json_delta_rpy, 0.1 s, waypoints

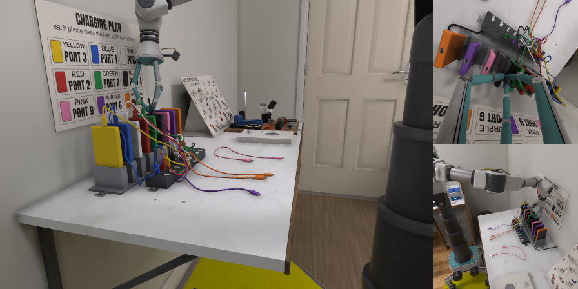R 681 -215 177, -7 23 -97, 3 97 23, 0, tips 0 -9 195, 3 4 199, -3 4 198. Base. Camera 214 562 286, 30 -92 -25, -95 -30 -2

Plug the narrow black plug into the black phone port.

{"arm": {"position": {"x": -0.7, "y": -0.1, "z": -4.6}, "rotation": {"roll": 0.3, "pitch": 0.5, "yaw": 1.3}, "grip": 0.38, "thumb": {"thumb_x": 0.0, "thumb_y": 32.8, "thumb_z": -15.4}, "index": {"index_x": -45.2, "index_y": -28.2, "index_z": -32.3}, "middle": {"middle_x": 44.6, "middle_y": -27.6, "middle_z": -32.1}}, "base": {"forward": 0.2, "left": 0.0, "turn_left": 0.0}}
